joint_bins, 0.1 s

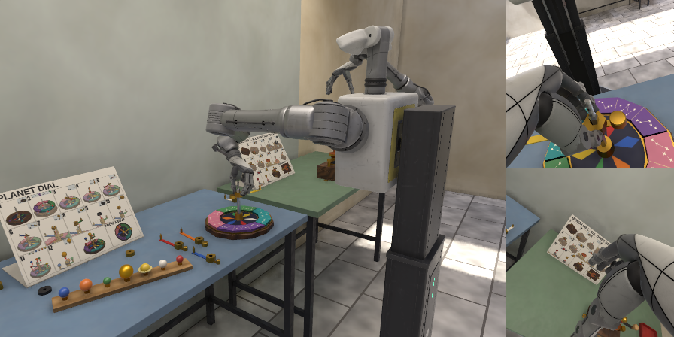R joints -9 90 58 122 98 -100 31, 408 -526 521, 0 0 -100, 100 0 0, 104, tips 9 -10 133, 25 112 135, 7 113 135, -11 113 131. L joints 88 22 -91 72 127 -101 -101, 560 65 145, -6 35 -93, 99 14 -1, 23, tips 15 -32 134, 26 -72 135, 7 -71 134, -11 -47 60. Torso joints 788. Base. Camera -341 1113 611, 60 -76 -26, -79 -62 -1

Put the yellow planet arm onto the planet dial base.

128 128 128 128 128 128 128 255 128 128 128 128 128 128 128 128 128 128 128 128 125 125 126 124 125 130 126 21 128 128 128 128 128 128 128 128 128 128 128 128 128 128 128 128
